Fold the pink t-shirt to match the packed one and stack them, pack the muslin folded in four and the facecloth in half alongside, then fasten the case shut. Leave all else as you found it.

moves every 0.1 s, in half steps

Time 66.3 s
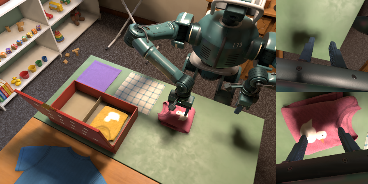C552 R547725389500600500408500540070e495646439 L611705380500600500540500592034e683661366

R500518500
R503520500
R501522498
R500522500
R500522500
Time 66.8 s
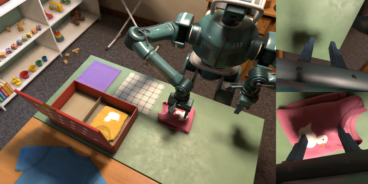C552 R547731389500600500408500539070e495649437 L611705380500600500540500592034e683661366

R503520500500500500503e505502494
R501518498 Le503490503
R501514498
R500512500500500500497
R500512500
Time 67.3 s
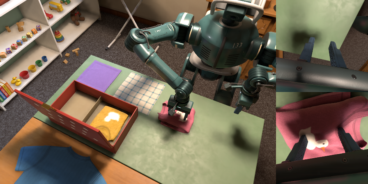C552 R547735389500600500408500539070e496650436 L611705380500600500540500592034e683660366

R500510500 L500500500
R499508502
R499508502
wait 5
R499508502502500501497
R499508502502500501496
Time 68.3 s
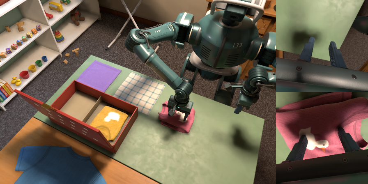C552 R547735389500600499408500539068e496650435 L611705380500600500540500592034e683660366

hold
hold
R499506502502500501495
hold
hold
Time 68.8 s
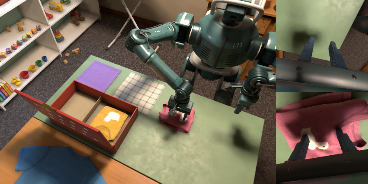C552 R547735389500600499408500539062e496650435 L611705380500600500540500592034e683660366

R499508502500500500494
hold
hold
hold
R497506503503500500494
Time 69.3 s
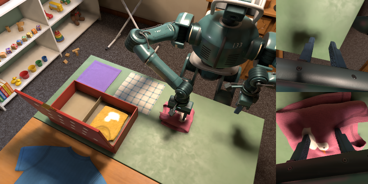C552 R548735389500600499408501539053e496650435 L611705380500600500540500592034e683660366

hold
R499508502502500501500
hold
R497506503502500501496 L500500500
hold
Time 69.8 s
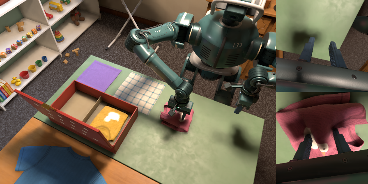C552 R547735389500600499408501539048e496650435 L611705380500600500540500592034e683660366

R499508502502500501497
hold
R499508502502500501496
hold
R497508503502500501494
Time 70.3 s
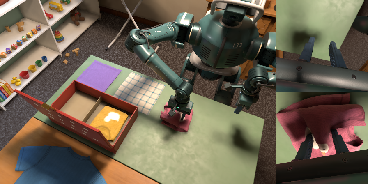C552 R548735388500600499408500539039e496650435 L611704380500600500540500592034e683660366

hold
R497508503500500500494
hold
R497508503503500500494
hold
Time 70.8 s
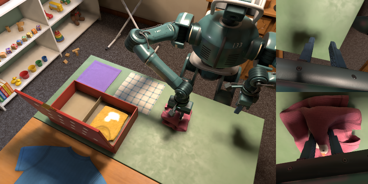C552 R547735389500600499408501539028e496650435 L611704380500600500540500592034e683660366

R499508502502500501494
hold
R499508502502500501494
hold
R497508503500500500494
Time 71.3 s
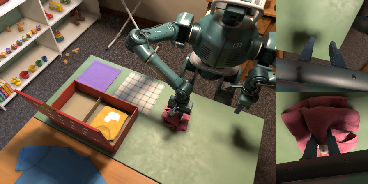C552 R547735389500600499408500539019e496650435 L611704380500600500540500592034e683660366

hold
hold
R499508502
R499508502503500500494
hold
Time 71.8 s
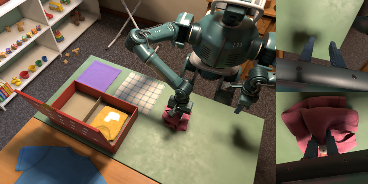C552 R547735389501600499408501539018e496650435 L611704380500600500540500592034e683660366

hold
hold
R497508503502500501494
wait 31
R499504502
R499500502
R499494502
R499488502500500500504
